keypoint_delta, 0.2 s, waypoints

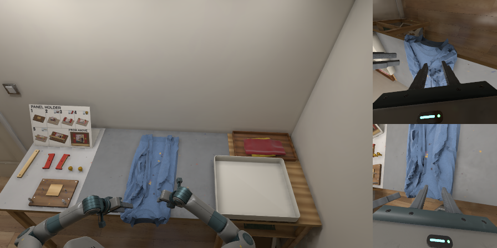R -107 1243 647, -41 85 33, 88 46 -11, 46. L -304 1250 612, 41 84 36, -86 49 -16, 46. Base. Camera 1349, 1 70 71, 100 -2 0

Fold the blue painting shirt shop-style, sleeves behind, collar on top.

R485490559516524475525507489 L526489537472504497481522487 B500500500
